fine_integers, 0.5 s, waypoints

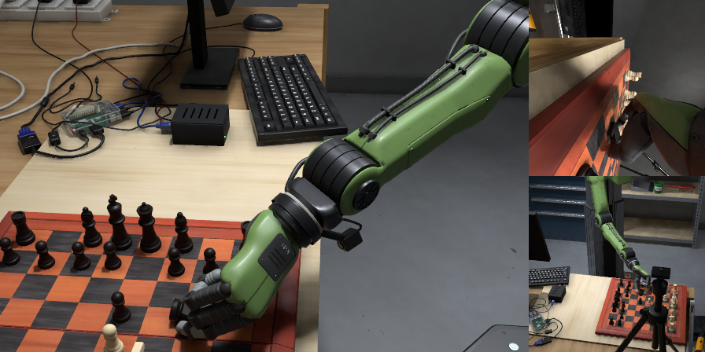R 655 -270 812, 57 -61 -55, 73 68 0, 16, tips 15 25 124, 15 68 125, 6 44 74, -10 41 66. Camera 865 125 1291, -52 -64 -56, -77 63 -2
65494,-27041,81228,8771,20066,-4714,1623,1494,2489,12382,1517,6824,12526,648,4400,7422,-1014,4055,6602

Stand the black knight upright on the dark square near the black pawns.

65526,-27023,81187,8788,20068,-4724,950,1495,2889,12382,1523,6216,12532,626,4389,7351,-1012,4055,6612
